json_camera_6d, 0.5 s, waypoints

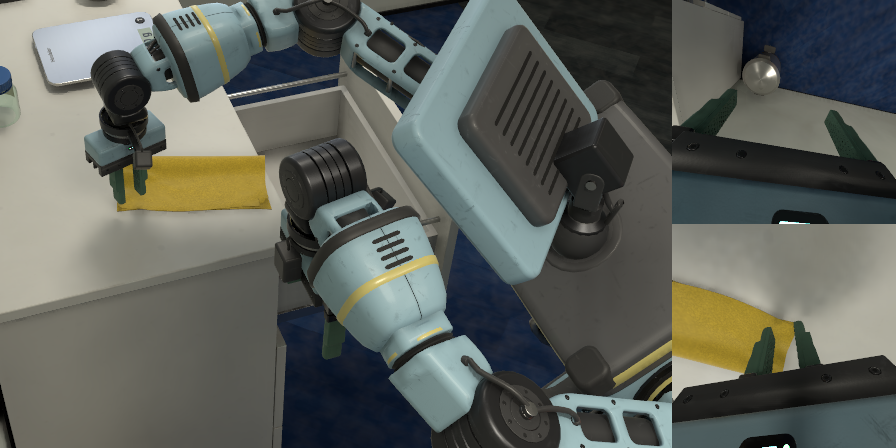R -316 -52 1718, -7 70 71, -78 40 -48, 25. L -27 100 1302, -6 70 71, 37 68 -64, 110. Camera 2064, 6 -70 -71
{"right": {"position": [-0.316, -0.052, 1.718], "rotation": [0.623, 0.585, -0.519, -0.779, 0.404, -0.480], "gripper": 0.025}, "left": {"position": [-0.027, 0.100, 1.302], "rotation": [0.926, -0.223, 0.306, 0.373, 0.676, -0.636], "gripper": 0.110}}

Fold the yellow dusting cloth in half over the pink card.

{"right": {"position": [-0.302, -0.075, 1.698], "rotation": [0.831, 0.437, -0.344, -0.551, 0.565, -0.614], "gripper": 0.025}, "left": {"position": [-0.027, 0.099, 1.302], "rotation": [0.926, -0.223, 0.306, 0.373, 0.676, -0.636], "gripper": 0.110}}
